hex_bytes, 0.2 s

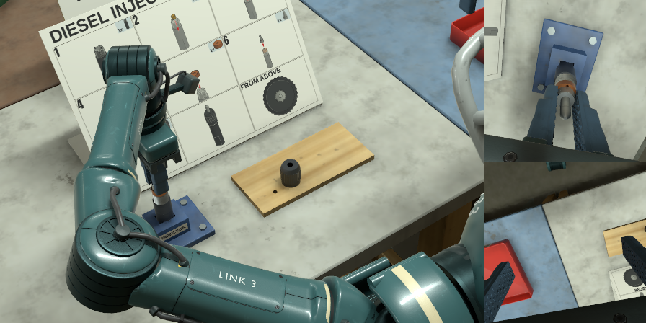R 295 611 886, 0 100 0, -88 0 -47, 110. L -188 854 804, 0 100 0, 53 0 -85, 18. Base. Camera 978, -5 71 70, 100 7 0

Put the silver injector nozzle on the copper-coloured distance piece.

8008008008008008000008008017DC8008008009DC800800800
